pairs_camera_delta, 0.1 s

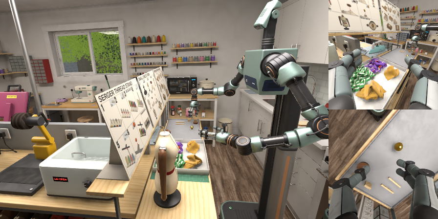R 287 61 1732, -1 99 16, -77 9 -64, 59, tips 0 -38 145, 12 37 146, -12 38 146. L 259 121 1042, -53 -23 82, 85 -18 49, 99, tips 0 59 146, 12 -58 147, -12 -58 147. Base. Camera 692, -4 -96 -29

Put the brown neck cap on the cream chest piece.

R: position x=+0 y=+0 z=-1 rotation rx=+0.2 ry=+0.0 rz=-0.1 grip=+1 thumb thumb_x=+0 thumb_y=-1 thumb_z=+0 index index_x=+0 index_y=+0 index_z=+0 middle middle_x=+0 middle_y=+1 middle_z=+0 | L: position x=+0 y=+1 z=-1 rotation rx=+0.1 ry=+0.0 rz=+0.0 thumb thumb_x=+0 thumb_y=+0 thumb_z=+0 index index_x=+0 index_y=+0 index_z=+0 middle middle_x=+0 middle_y=+1 middle_z=+0 | base forward=-2 left=-18 turn_left=+0.1
